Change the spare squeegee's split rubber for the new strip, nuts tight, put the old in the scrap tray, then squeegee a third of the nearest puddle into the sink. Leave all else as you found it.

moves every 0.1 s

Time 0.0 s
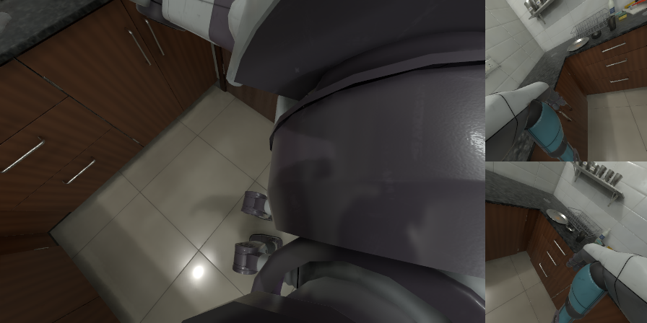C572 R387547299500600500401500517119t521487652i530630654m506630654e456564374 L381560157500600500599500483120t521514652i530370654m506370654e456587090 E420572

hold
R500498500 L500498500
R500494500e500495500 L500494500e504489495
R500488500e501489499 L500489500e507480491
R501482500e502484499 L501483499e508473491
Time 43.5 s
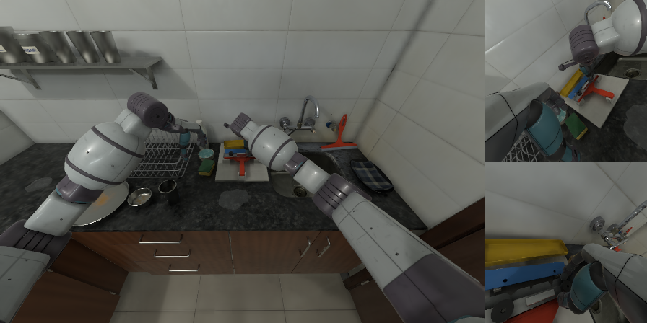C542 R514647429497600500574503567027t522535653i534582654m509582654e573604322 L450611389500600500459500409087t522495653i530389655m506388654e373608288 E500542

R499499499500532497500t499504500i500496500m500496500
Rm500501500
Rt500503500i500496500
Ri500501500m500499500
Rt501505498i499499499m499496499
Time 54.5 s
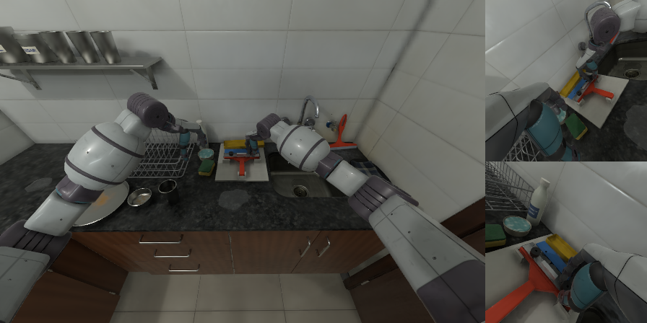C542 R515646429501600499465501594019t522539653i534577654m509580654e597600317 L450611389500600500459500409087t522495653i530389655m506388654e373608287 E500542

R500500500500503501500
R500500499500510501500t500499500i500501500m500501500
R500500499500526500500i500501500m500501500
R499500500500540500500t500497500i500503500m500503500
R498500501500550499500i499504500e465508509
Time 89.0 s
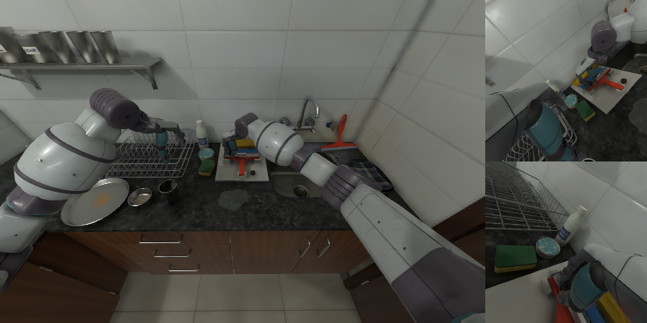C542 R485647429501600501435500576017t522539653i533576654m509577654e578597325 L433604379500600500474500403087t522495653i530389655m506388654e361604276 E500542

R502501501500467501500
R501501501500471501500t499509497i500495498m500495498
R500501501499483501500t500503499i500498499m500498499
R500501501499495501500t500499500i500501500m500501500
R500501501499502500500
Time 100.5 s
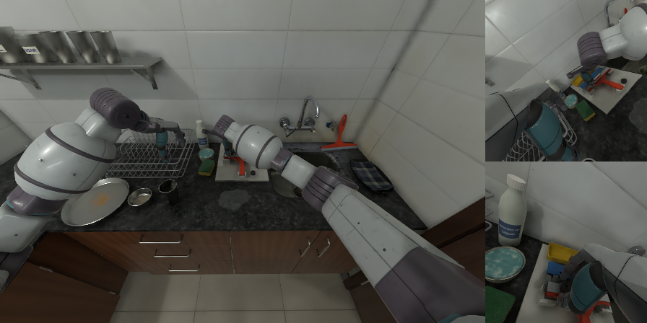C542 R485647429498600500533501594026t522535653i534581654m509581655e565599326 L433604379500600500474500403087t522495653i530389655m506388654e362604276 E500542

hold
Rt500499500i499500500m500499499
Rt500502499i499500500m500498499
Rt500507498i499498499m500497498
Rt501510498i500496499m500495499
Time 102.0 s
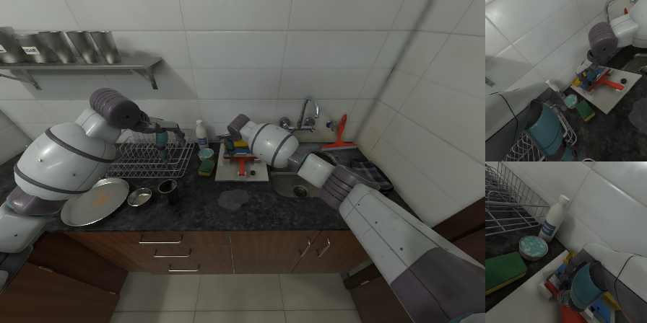C542 R485647429501600500463500593017t523540653i533578655m509577654e577597325 L433604379500600500474500403087t522495653i530389655m506388654e361604276 E500542

R501500501499459501500e512487503
R501500501499462502500e505484506
R501500501500463502500
R501500501500467502500
R500500501500479501500
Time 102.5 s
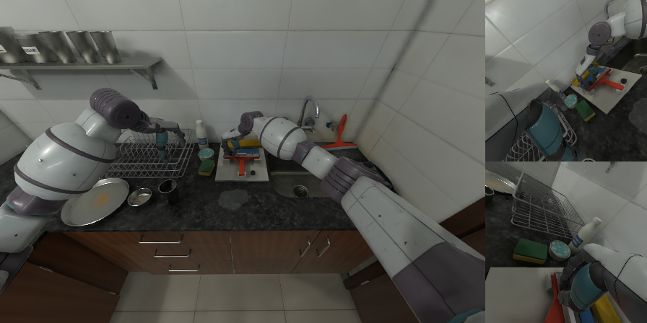C542 R486647430500600501415499553017t522540653i533578654m509577654e577592327 L433604379500600500474500403087t522495653i530389655m506388654e361604276 E500542

hold
hold
Rt499508498i500496499m500496498
Rt499505499i500497499m500497499
R500500499499501500500t500502500i500499500m500499500
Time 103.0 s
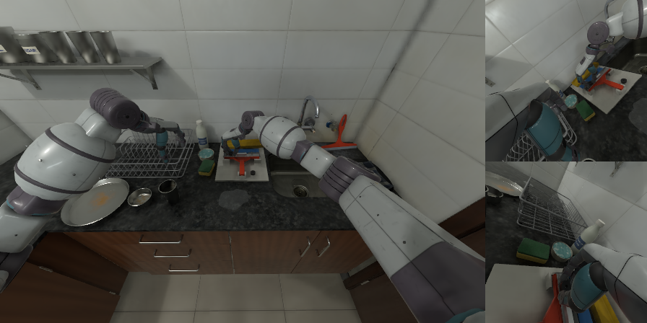C542 R486647430500600500414500551018t522539653i534578654m509577654e576592328 L433604379500600500474500403087t522495653i530389655m506388654e361604276 E500542

R500499498499503500500t500500499i499500500m500501500
R500499499500503500500t500500499i500501500
R500500499500506500500t500499500i500501500
R500500499500518500500i500501500m500501500e508506496
R500500499500529500500t500497500i500504500m500503500
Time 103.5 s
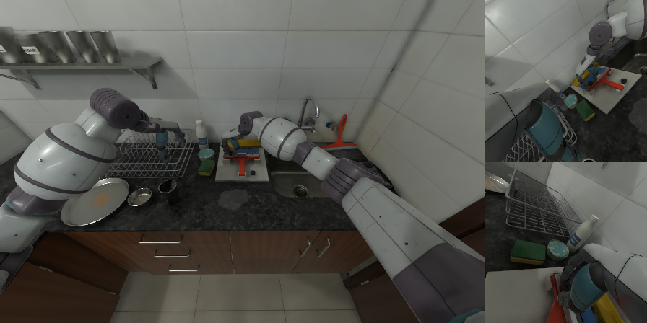C542 R486647429500600499425500566022t522537653i533580655m509579654e578593327 L433604379500600500474500403087t522495653i530389655m506388654e361604276 E500542

R500501499500535500500m500504500
R499500499500538500500i500502500
R498501499500540499500
R498500499500542499500t500499501
R498500500500546499500t500499501
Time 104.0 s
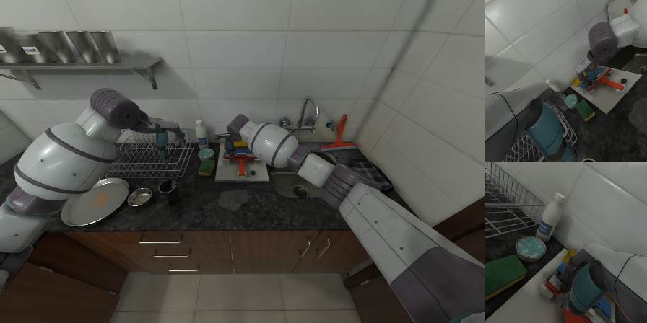C542 R485647429499600498484501599028t521534653i533582655m509583654e577597325 L433604379500600500474500403087t522495653i530389655m506388654e361604276 E500542

R499500500501552498500i500501500e460504505
R499500500501546498500t500502500i500497500m500497500
R499500500501527498500t500505500i500495500m500495500
R500500500t500505500
Rt500501500i500500499m501500500
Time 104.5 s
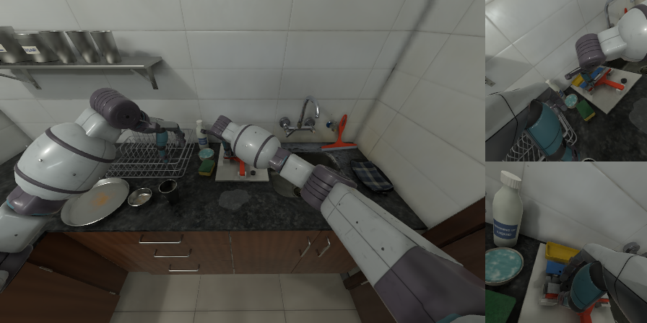C542 R485647429499600500535501594021t522537653i534579655m509579655e564598326 L433604379500600500474500403087t522495653i530389655m506388654e362604276 E500542

Rt500503499i500499499m500499499
Rt501509497i499497499m500497498
R500500500t501510497i499495499m499495498
Rt500506498i499496499m500497499
Rt500506499i500495499m500496499
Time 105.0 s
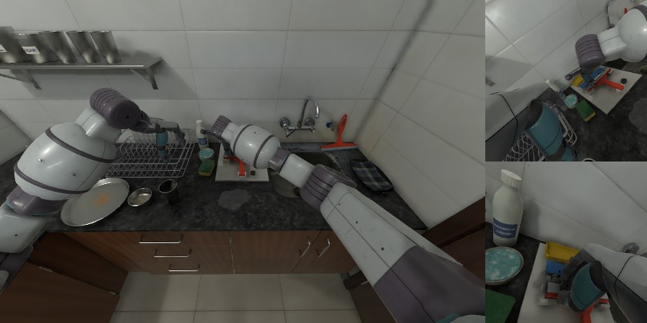C542 R485647429500600500535500594019t522539652i533578654m509578654e563598326 L433604379500600500474500403087t522495653i530389655m506388654e362604276 E500542

hold
R500500500500495500500
R500500500500485500500t500508498m500496499
R501500501500474500500t500509498i499495499
R502500500500464501500t500511497m500495498e534496498
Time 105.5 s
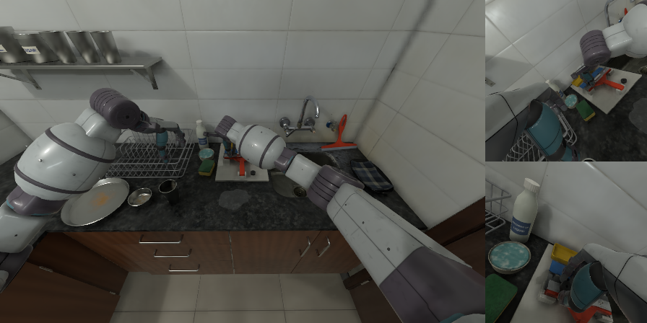C542 R485647429501600500510500600018t522539653i534577654m509578654e568598326 L433604379500600500474500403087t522495653i530389655m506388654e362604276 E500542

R502500500500458501500t500512497i499494499
R502500500500455501500t500513496m500494498
R501500501500456501500i499494498
R501500501499459502500e513486503
R501500501499461502500
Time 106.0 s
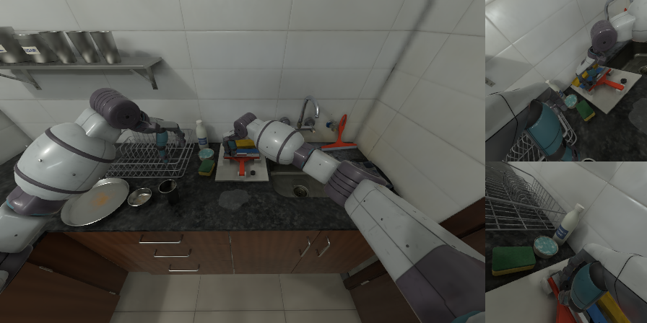C542 R486647429501600500440501580018t522539653i534577654m509578654e580594326 L433604379500600500474500403087t522495653i530389655m506388654e361604276 E500542

R500500501499463502500
R499500500500466502500t500509498i499495499m500495499
R499499500500479501500t500503500i500499500m500498500
R500499501499493500500t500499500i500501500m500501500
R500500500499502500500
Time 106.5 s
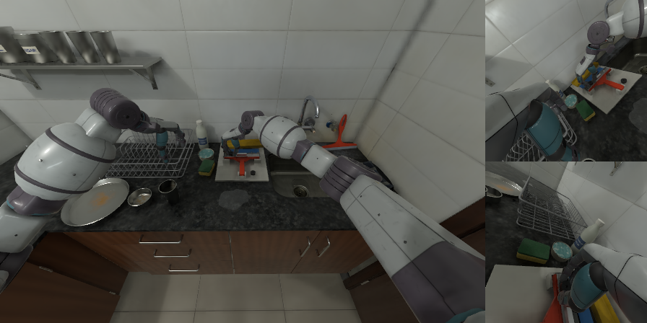C542 R486647429500600500415500552020t522538653i534578654m509579655e577591328 L433604379500600500474500403087t522495653i530389655m506388654e361604276 E500542

R500500500500506500500t500500499i500501499m500501499
R500500499500517500500t500500499i500501500m500501500
R500499499500528500500t500497500i500503500m500503500
R500500499500535500500i500503500m500504500
R499500499500537500500
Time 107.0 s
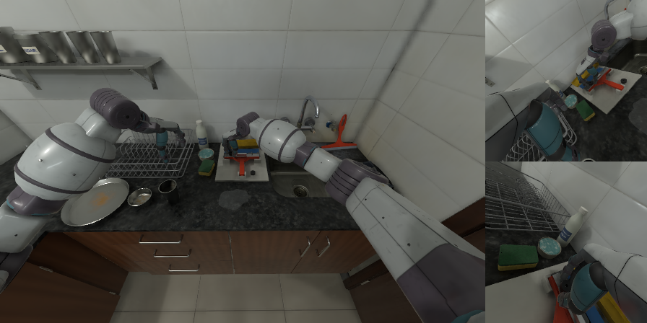C542 R486647429500600499443501582026t521535653i534581654m509582654e580593326 L433604379500600500474500403087t522495653i530389655m506388654e361604276 E500542

R499500500500539500500i500501500m500501500
R499499500501541499500t500499500
R498500499501544499500t500498500
R497500499500550499500i500501500
R498500500500549498500t500502500i500499500m500498500
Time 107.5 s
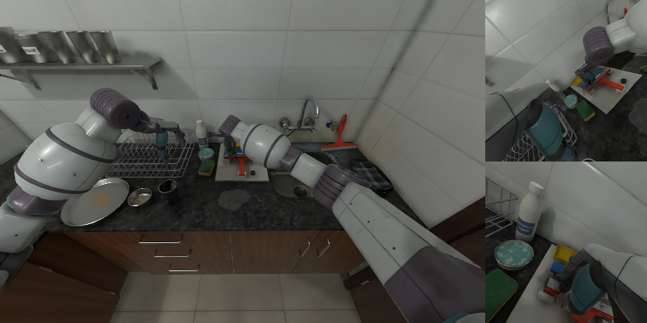C542 R485647429498600499517502598029t521533653i534582654m509583654e572597326 L433604379500600500474500403087t522495653i530389655m506388654e361604276 E500542

R498499500501531498500t500504500i500496500m500495500e469498505
Ri500497500
Rt500503500i500496500m500501500
R501500500500500499500t500503500i500497500m500502500
Rt500502499i499500500m500498499
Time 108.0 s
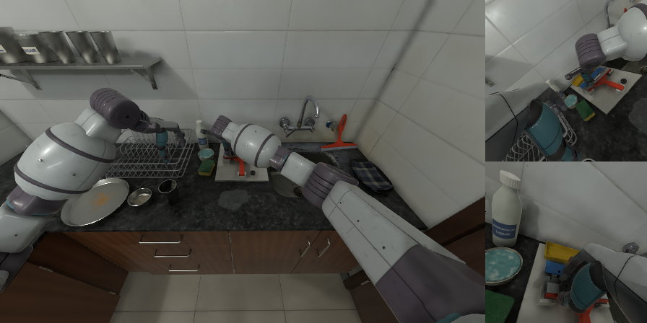C542 R485647429499600500535500594022t522538653i534578654m509581654e564597327 L433604379500600500474500403087t522495653i530389655m506388654e361604276 E500542

Rt500506498i499498499m499494498
Rt500504499i499499499m500495499
Ri500498499
Rt501505499i500497499
R500500500500497500500t501507498m500496499
